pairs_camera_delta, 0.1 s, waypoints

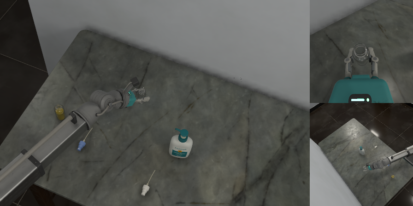R -42 -30 1538, 71 -12 69, 53 74 -41, 29. Camera 1379, 7 -52 -85

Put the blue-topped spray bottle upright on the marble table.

position x=+5 y=-11 z=+7 rotation rx=+0.0 ry=+0.0 rz=-0.1 grip=-4
